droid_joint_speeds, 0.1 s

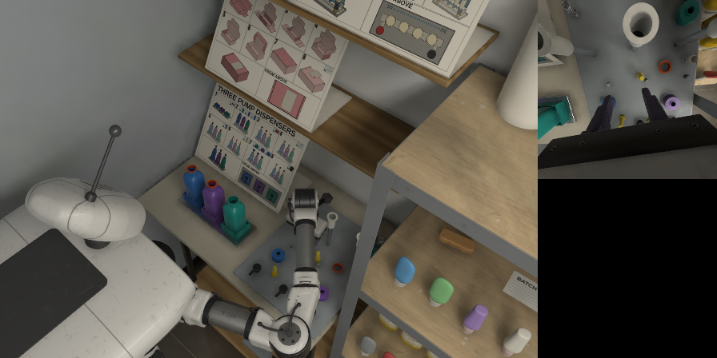R joints 77 91 -81 116 -89 90 -147, 686 -134 137, 15 2 -99, 13 -99 0, 50. Torso joints 592. Base. Camera 6 -603 1423, 46 43 -78, 67 -74 -1

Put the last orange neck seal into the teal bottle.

[0.19, -0.15, -0.21, -0.33, -0.25, -0.20, -0.26, 0.55, 0.000, 0.000, 0.000, 0.00]
